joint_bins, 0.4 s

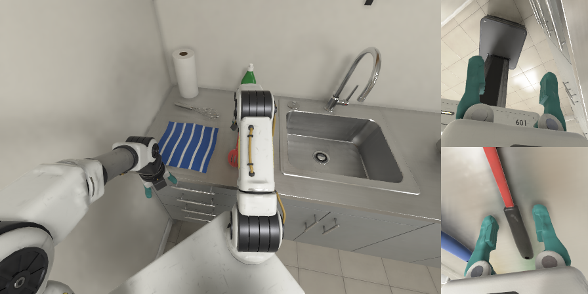R joints 36 53 -1 75 0 49 8, 474 -488 930, 4 -4 -100, 71 71 0, 45. L joints -38 12 2 117 0 51 39, 338 -47 1043, 0 0 -100, 0 -100 0, 72. Torso joints 702. Camera 4 -46 1598, 51 -35 -79, -57 -82 0

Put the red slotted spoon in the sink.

128 131 128 127 128 127 128 63 128 128 128 128 128 128 128 255 128
